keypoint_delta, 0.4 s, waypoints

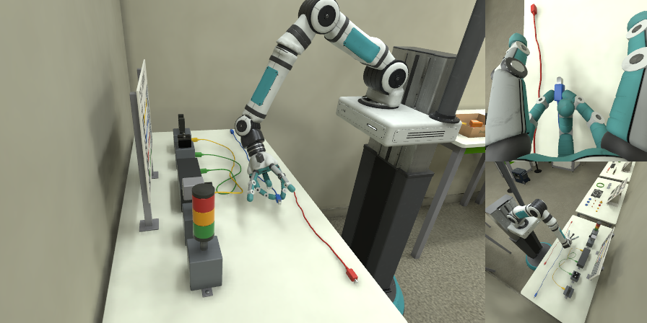R 128 543 818, 37 71 -60, -44 70 56, 64, tips 0 -97 144, 111 -36 130, 0 2 141, 12 -17 93, -25 -8 150. Base. Camera 597, 2 46 89, 100 -5 0

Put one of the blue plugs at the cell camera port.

R499498500503497498499504502t500500500i500500500m495494494r500500500l505502497 B500500500
